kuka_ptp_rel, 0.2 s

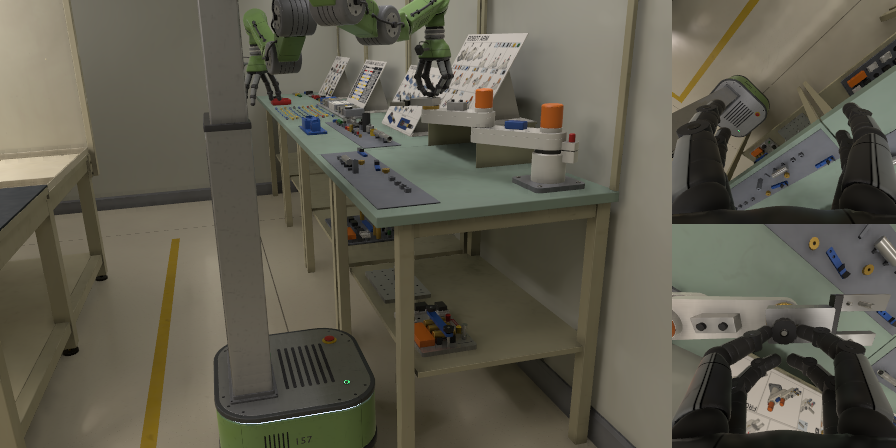R joints -40 39 21 48 127 138 41, 516 174 1021, 0 0 -100, -59 81 0, 25, tips 18 -20 147, 18 21 147, -18 10 144, -18 -11 144. L joints 100 -27 66 78 110 160 -123, 22 539 992, 0 0 -100, 68 73 0, 126, tips 18 74 147, 18 -74 147, -18 -74 147, -18 74 147. Torso joints 811. Base. Camera -147 -1569 1196, 18 94 -30, 98 -20 -4

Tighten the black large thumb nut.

R: PTP_REL {A1 0.63, A2 0.42, A3 -2.69, A4 3.35, A5 -1.55, A6 2.16, A7 23.00}
R: GRIP(9.4)
R: SET_thumb({thumb_x -0.3, thumb_y 0.2, thumb_z -1.0})
R: SET_ring({ring_x 0.0, ring_y 0.6, ring_z -0.9})
L: PTP_REL {A1 0.00, A2 0.09, A3 -0.06, A4 -0.06, A5 0.02, A6 -0.02, A7 0.02}
